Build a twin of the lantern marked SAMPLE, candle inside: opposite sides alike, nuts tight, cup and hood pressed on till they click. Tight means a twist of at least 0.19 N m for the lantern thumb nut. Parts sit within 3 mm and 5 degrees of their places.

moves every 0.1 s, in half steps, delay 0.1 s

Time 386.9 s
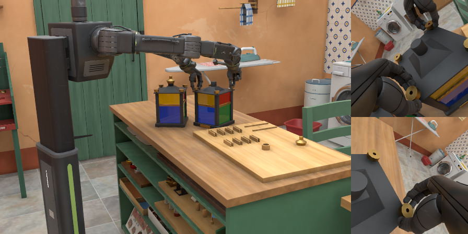C515 R565592730500600500527500596022t513521604i520557605m505556605r492534556l482533550e510536654 L521593727500600500433500426021t513478605i520444605m505444605r492466556l482467550e439534747

Rt500498500i500496500 Lt500496500i500499500
Rt500503500i500499500m500499500 Lt500496499i500503499m500501499
Rt501508498i500498499m500498498r500500498l500500499 Lt500492498i499505499m500502499r500500498l500500498
Rt501512498i499497499m500496498l500500498 Lt501488497i499507499m500504498l501500498
R494498500500506500500t501507499i500498499m500498499r500500497 L496498499500506500500t501489497m500505498r500500497
R494496500500538500500t500507499i500496499m500497499l501500498 L496498499500538500500t501488497i499507498m500506498l501500498e485518532
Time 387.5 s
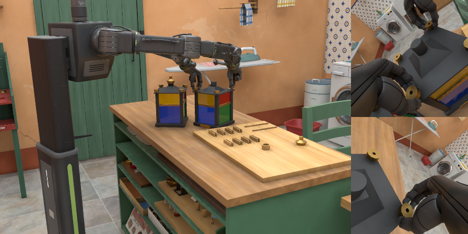C515 R565593730500600500527500596018t513523604i520555605m505553605r492534554l482533549e510536654 L521593727500600500433500426018t513476604i520445606m505445605r492466554l482467549e439534747

R494498500500574500500m500496499r500500498l501500498 L496498499500574500500i499508498r500500498e471532560
R494498500500604500500t501508498m500495499r500500498 L496498499500604500500t501489497r500500498l500500498e456546577
R492498501500618500500t502510498i499495499r500500498l500500498 L496498499499618498500r500500498l500500498
R494498500502624499500t504511497m500494498r500500498l500500498 L496500499499626498500
R494496500501632497500r500500498 L494500502497632499500t502489497r500500498l500499498
